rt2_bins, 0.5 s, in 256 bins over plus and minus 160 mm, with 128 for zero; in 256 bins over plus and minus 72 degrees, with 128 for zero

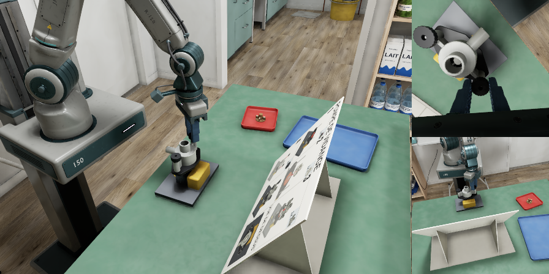R 416 152 136, 0 0 -100, -86 51 0, 25. Camera 891 -442 674, -48 66 -59, 83 56 -4

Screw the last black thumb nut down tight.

0 128 128 128 128 128 24 255
